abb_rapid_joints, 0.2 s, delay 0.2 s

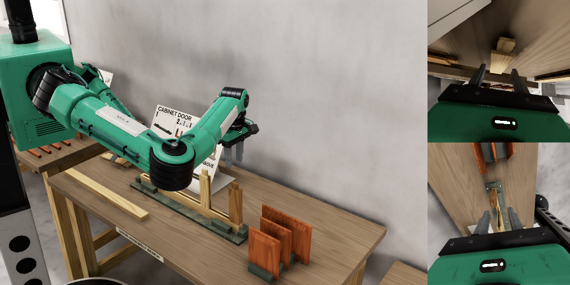R joints 55 66 -57 107 -103 95 -69, 535 -401 1100, -1 0 -100, -96 -27 1, 42. L joints 53 40 -106 95 57 -101 5, 378 347 821, -30 64 -71, -91 -42 0, 58. Torso joints 820. Base. Camera -114 -1390 1775, 45 77 -46, 85 -52 -3
T_ROB_R: MoveAbsJ [55.2,65.6,-57.1,107.0,-102.7,94.6,-69.0], vmax, fine, tool0;
T_ROB_R: g_MoveTo 41.8;
T_ROB_L: MoveAbsJ [53.3,40.1,-106.4,94.7,56.5,-101.0,4.5], vmax, fine, tool0;
T_ROB_L: g_MoveTo 58.4;
Set_torso [820.0];
Set_base [0.0,0.0,0.0];

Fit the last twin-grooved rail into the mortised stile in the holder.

T_ROB_L: MoveAbsJ [51.7,38.6,-106.6,91.4,55.4,-99.0,3.9], vmax, fine, tool0;
Set_base [0.0,0.1,0.0];
